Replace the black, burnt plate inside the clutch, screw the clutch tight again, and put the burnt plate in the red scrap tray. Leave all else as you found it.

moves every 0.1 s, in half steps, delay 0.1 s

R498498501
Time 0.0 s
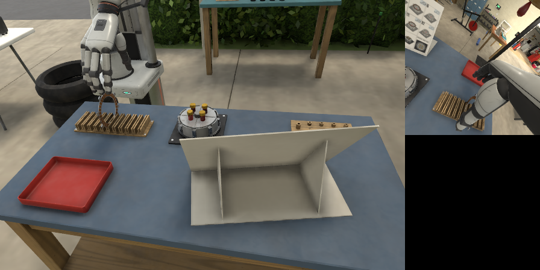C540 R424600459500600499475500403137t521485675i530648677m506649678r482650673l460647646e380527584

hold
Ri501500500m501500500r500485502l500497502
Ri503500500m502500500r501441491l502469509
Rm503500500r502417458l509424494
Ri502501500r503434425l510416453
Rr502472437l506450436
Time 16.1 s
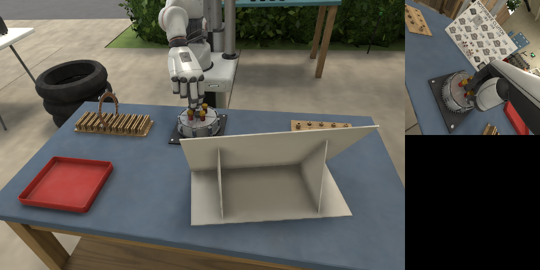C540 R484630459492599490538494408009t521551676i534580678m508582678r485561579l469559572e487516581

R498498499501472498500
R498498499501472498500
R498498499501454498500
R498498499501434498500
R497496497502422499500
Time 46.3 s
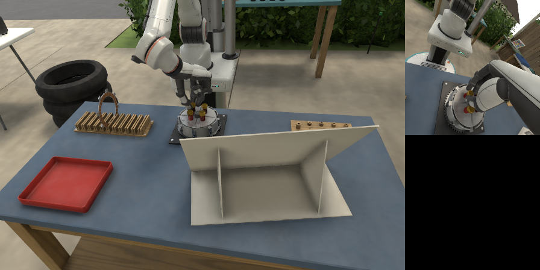C540 R484630457505600499560498580012t522550676i534583678m509583677r486557591l470556582e478530524

R501498502499416502500t501512496i498493498m500495498r500500496l501501497
R502498501499396502500r500500496l501501497
R504498501499392502500r500501496l500501497
R501498502501392504500r500501496l500500497
R501498502501394504500r500501496l500501497
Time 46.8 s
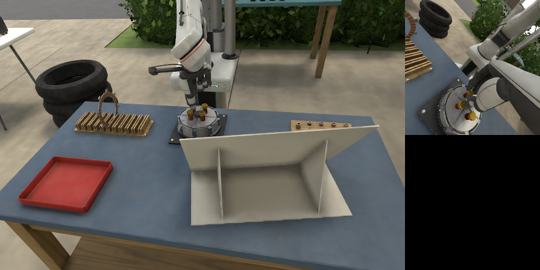C540 R484630457505600501482499598011t522550676i533583678m509582677r486557585l470558577e486531521

R501498502499394502500
R499498504499394502500r499501497l500501497
R499498504499392502500
R499498504498392501500i499493498r499502498
R499498504498394501500
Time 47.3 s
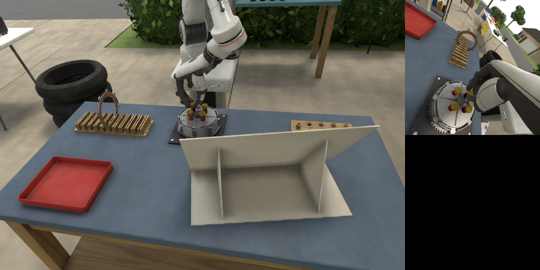C540 R485630458501600504407499538011t522550676i533583678m509582677r486558580l469559573e494523536

R499498504498394501500
R497498503498396499500t500513497r500502499
R497500503498400499500
R497500503496402499500
R497500503497406497500
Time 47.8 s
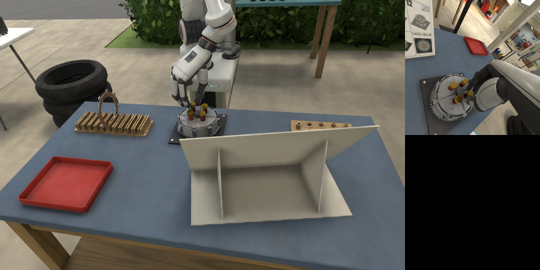C540 R484630458498600502417499444011t521550676i534582678m509582677r486561579l469559572e487516564

R497500503497422497500
R497500503496446499500
R499500502498462499500
R499500502499468498500
R498502501499468498500
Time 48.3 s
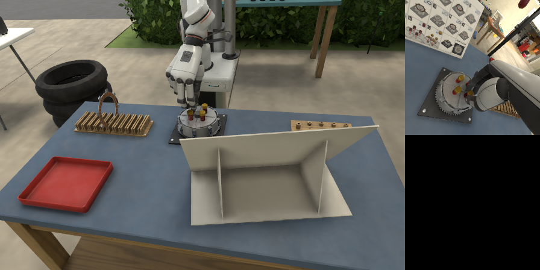C540 R484630458497600500461499408011t521550676i534583678m509582677r486561579l469559572e484516580

R498502501499466498500
R499500502501468498500
R499500502501472498500
R499502502499474498500
R499500502499474498500
